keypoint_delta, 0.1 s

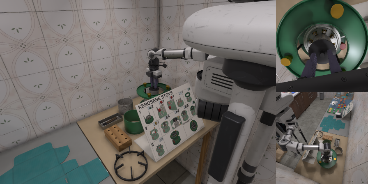R 90 464 996, 0 100 0, 60 0 -80, 28. Base. Camera 671, -2 45 89, 100 5 0

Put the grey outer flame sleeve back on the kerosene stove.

R491475500475499532523499468
